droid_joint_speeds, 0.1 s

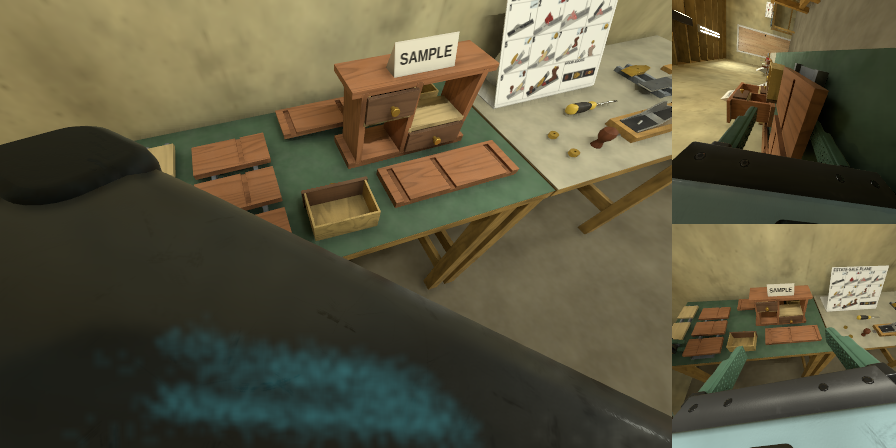R joints 99 55 -24 134 -89 89 23, 377 -187 490, 67 56 -50, 72 -66 22, 110. L joints 10 98 -80 113 -128 -69 -100, 213 396 48, 73 -67 -15, -10 11 -99, 72. Torso joints 478. Base. Head 28 58. Camera 123 32 535, 47 25 -85, 47 -88 0

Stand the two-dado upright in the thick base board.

[0.00, 0.00, 0.00, 0.00, 0.00, 0.00, 0.00, 0.00, 0.03, 0.00, 0.05, 0.06, 0.03, 0.10, -0.01, 0.35, 0.000, 0.000, 0.000, 0.00, 0.00, 0.00]
